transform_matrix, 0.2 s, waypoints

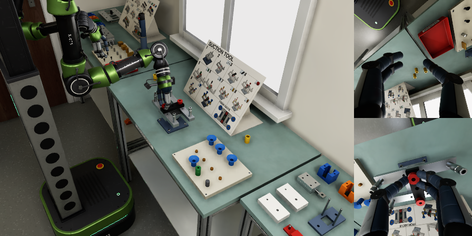R 374 -334 128, 0 2 -100, 23 97 2, 14, tips 0 -17 146, 12 16 146, -12 13 146. L 319 163 188, 26 -5 -97, 68 71 14, 42, tips 0 30 145, 12 -29 146, -12 -29 146. Base. Camera -211 -1302 970, 43 64 -63, 83 -56 -1
right matrix: -0.974 0.226 0.000 0.374 0.226 0.974 0.018 -0.334 0.005 0.018 -1.000 0.128; gripper: 0.014; thumb: 0.000 -0.017 0.146; index: 0.012 0.016 0.146; middle: -0.012 0.013 0.146
left matrix: -0.682 0.685 0.256 0.319 0.697 0.715 -0.055 0.163 -0.220 0.141 -0.965 0.188; gripper: 0.042; thumb: 0.000 0.030 0.145; index: 0.012 -0.029 0.146; middle: -0.012 -0.029 0.146
base: 0.000 0.000 0.000

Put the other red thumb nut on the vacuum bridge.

right matrix: -0.979 0.201 0.005 0.380 0.201 0.978 0.045 -0.330 0.005 0.045 -0.999 0.134; gripper: 0.000; thumb: 0.000 -0.008 0.143; index: 0.012 0.010 0.144; middle: -0.012 0.008 0.144
left matrix: -0.682 0.685 0.257 0.319 0.697 0.715 -0.056 0.164 -0.222 0.141 -0.965 0.188; index: 0.012 -0.028 0.146; middle: -0.012 -0.028 0.146
